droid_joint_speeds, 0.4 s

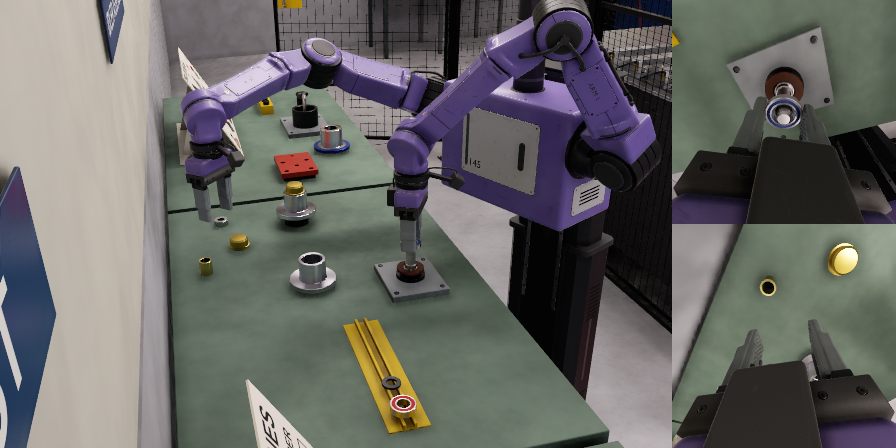R joints 120 35 49 63 92 99 -125, 623 -324 151, 0 0 -100, -94 -35 0, 55. L joints 155 -9 47 114 -5 -51 18, 343 -30 97, 0 0 -100, -81 -58 0, 41. Torso joints 716. Base. Camera 1215 911 766, -53 -73 -44, -80 60 -4

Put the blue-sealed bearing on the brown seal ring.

[0.00, 0.00, 0.00, 0.00, 0.00, 0.00, 0.00, 0.41, -0.17, -0.03, -0.01, 0.00, -0.24, 0.13, 0.12, 0.67, -0.001, 0.000, 0.000, 0.000]
